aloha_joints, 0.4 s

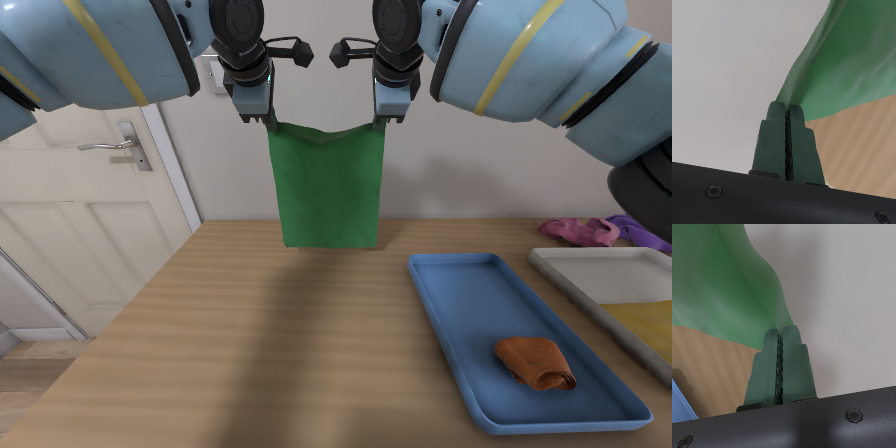R joints 150 9 -81 53 70 -81 -47, 751 -87 1104, 71 1 -70, 70 1 71, 2. L joints 155 16 -93 58 80 -76 -46, 749 132 1104, 70 1 -71, -71 -1 -70, 2. Torso joints 251. Base. Head 0 32. Camera 250 0 1173, 85 0 -53, 0 -100 0
[2.706, 0.279, -1.619, 1.016, 1.397, -1.326, -0.799, 0.02, 2.614, 0.165, -1.422, 0.931, 1.224, -1.408, -0.816, 0.02, 0.251, 0.000, 0.000, 0.000, 0.000, 0.559]

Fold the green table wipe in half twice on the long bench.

[2.706, 0.279, -1.619, 1.017, 1.397, -1.326, -0.798, 0.01, 2.613, 0.166, -1.422, 0.932, 1.224, -1.408, -0.815, 0.01, 0.251, 0.000, 0.000, 0.000, 0.000, 0.559]
